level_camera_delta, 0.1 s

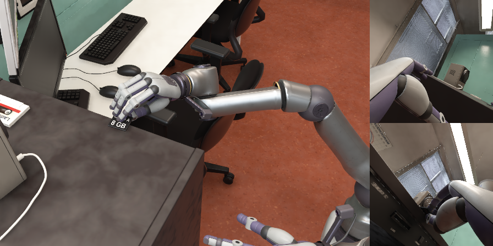R -132 587 569, -78 30 -54, -15 -94 -31, 0, tips 17 49 133, 24 65 137, 5 63 137, -13 61 134. L 75 615 315, -83 18 53, 55 49 68, 106, tips 17 12 136, 28 -115 137, 6 -116 138, -18 -116 134. Camera 1953, 0 73 68, 100 0 0

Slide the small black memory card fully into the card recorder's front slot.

R501500500486500506500t502513494i499486495m500492497r500499500 L500500500
